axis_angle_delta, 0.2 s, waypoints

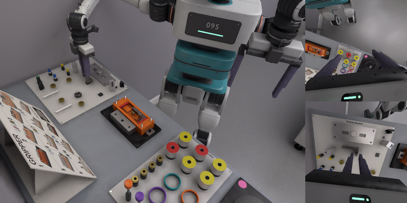R 265 -523 925, 0 0 -100, 50 87 0, 21. L 407 167 1174, 0 0 -100, 0 100 0, 128. Base. Camera 1012 -13 1613, -69 -15 -71, -29 95 8

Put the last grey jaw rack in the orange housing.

right position: 0.0 0.0 -1.1; rotation: -0.16 0.08 0.98 0.9
left position: 0.0 0.0 0.0
base: 0.0 0.0 0.0
